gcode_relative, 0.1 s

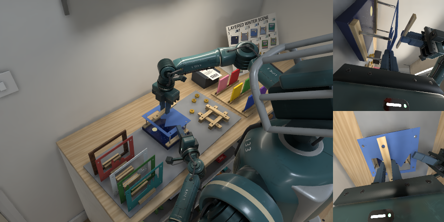R 535 -76 950, 0 0 -100, -100 -2 0, 17. L 445 -69 901, 86 -51 0, 0 0 100, 1. Base. Camera 9 515 1694, 48 -55 -69, -73 -68 3

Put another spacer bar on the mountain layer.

T1 G91 G1 X0.7 Y2.8 Z-0.2 A0.0 B0.1 C-1.1 S12.3
T2 G91 G1 X0.0 Y0.0 Z0.0 A0.0 B0.0 C0.0 S0.1
